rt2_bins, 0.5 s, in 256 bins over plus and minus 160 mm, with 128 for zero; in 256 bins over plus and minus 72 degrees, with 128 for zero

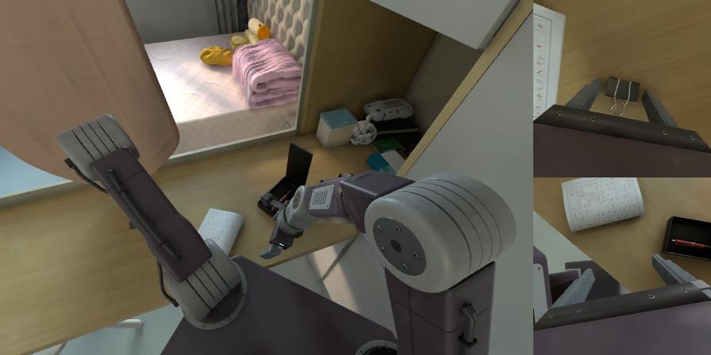R 269 145 123, 1 33 -94, 99 13 5, 110. L 179 527 17, 0 0 -100, -24 97 0, 80. Camera 9 36 763, 56 27 -78, 43 -90 0

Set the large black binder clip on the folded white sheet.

0 128 128 128 128 128 128 0 127 128 128 128 128 128 142
